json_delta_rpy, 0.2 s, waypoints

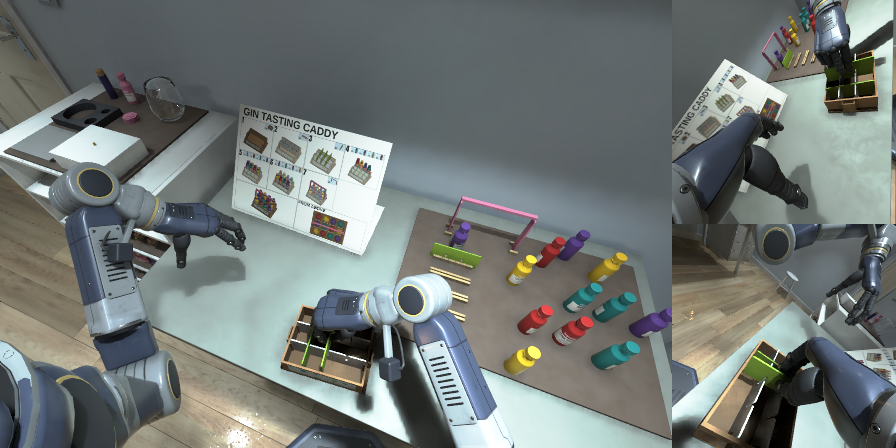R 323 48 92, -2 13 -99, 10 99 12, 0, tips 15 40 124, 23 53 125, 6 53 125, -10 43 56, -22 42 51. L 428 300 183, 0 0 -100, -50 87 0, 96, tips 15 12 123, 21 -106 124, 4 -106 125, -13 -107 122, -28 -104 102. Base. Camera 108 10 710, 63 8 -78, 12 -99 0

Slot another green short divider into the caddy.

{"right": {"position": {"x": 0.6, "y": -0.2, "z": -4.4}, "rotation": {"roll": 0.3, "pitch": 1.6, "yaw": 0.5}, "thumb": {"thumb_x": -2.5, "thumb_y": 9.2, "thumb_z": -3.2}, "index": {"index_x": -0.4, "index_y": -4.8, "index_z": -2.4}, "middle": {"middle_x": -0.4, "middle_y": -5.5, "middle_z": -2.8}, "ring": {"ring_x": 0.2, "ring_y": -0.5, "ring_z": 0.0}, "little": {"little_x": 0.4, "little_y": 0.0, "little_z": 0.0}}, "left": {"position": {"x": -0.1, "y": -0.1, "z": 0.0}}, "base": {"forward": -0.1, "left": 0.1, "turn_left": 0.0}}
